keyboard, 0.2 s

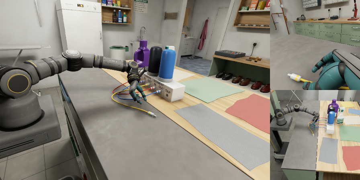R 54 337 601, 62 65 -45, -59 0 -81, 16, tips 13 20 104, 13 59 105, 5 37 62. Base. Camera 1248, 2 42 91, 100 -5 0

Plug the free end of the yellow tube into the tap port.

> a1 f2 s6 e2 x1
